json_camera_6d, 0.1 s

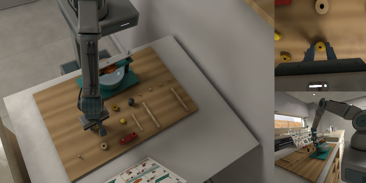R -180 149 955, -11 48 87, -83 44 -34, 29. Base. Camera 954, 11 -49 -87
{"arm": {"position": [-0.180, 0.149, 0.955], "rotation": [0.547, 0.758, -0.355, -0.831, 0.438, -0.344], "gripper": 0.029}, "base": [0.000, 0.000, 0.000]}

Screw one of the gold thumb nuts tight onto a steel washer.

{"arm": {"position": [-0.177, 0.136, 0.934], "rotation": [0.547, 0.758, -0.355, -0.830, 0.438, -0.345], "gripper": 0.001}, "base": [0.000, 0.000, 0.000]}
